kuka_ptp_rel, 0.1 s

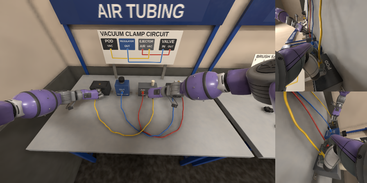R joints 107 31 -133 84 56 2 -9, 578 -89 42, 57 -1 -82, 3 100 1, 2, tips 17 34 106, 21 57 107, 7 45 62, -10 43 55. L joints 81 57 -100 67 7 30 -8, 599 307 47, 86 -5 -51, 8 100 4, 3, tips 20 -33 107, 20 -57 107, 6 -45 62, -10 -43 55. Torso joints 497. Base. Head 2 45. Camera 129 2 543, 70 2 -71, 3 -100 0

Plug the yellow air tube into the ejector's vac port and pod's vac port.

R: PTP_REL {A1 0.62, A2 -1.27, A3 -1.85, A4 -1.06, A5 0.31, A6 1.55, A7 1.72}
R: GRIP(0.0)
R: SET_thumb({thumb_x -0.1, thumb_y 1.5, thumb_z -1.0})
R: SET_index({index_x -0.1, index_y -1.1, index_z -1.0})
L: PTP_REL {A1 0.03, A2 0.01, A3 -0.01, A4 0.08, A5 -0.01, A6 -0.08, A7 0.01}
L: GRIP(0.0)
